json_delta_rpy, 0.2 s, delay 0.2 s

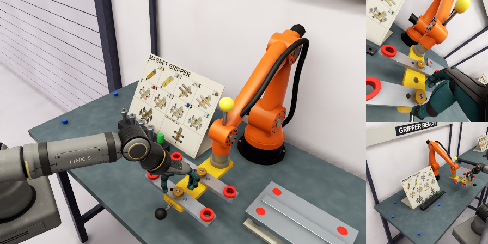R 477 -298 180, -1 0 -100, 96 -26 -1, 56, tips 13 5 104, 17 73 105, 4 74 105. Base. Camera 214 -746 782, 42 69 -60, 86 -51 1

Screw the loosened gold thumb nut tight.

{"arm": {"position": {"x": 0.8, "y": -0.4, "z": -5.2}, "grip": 0.56}}
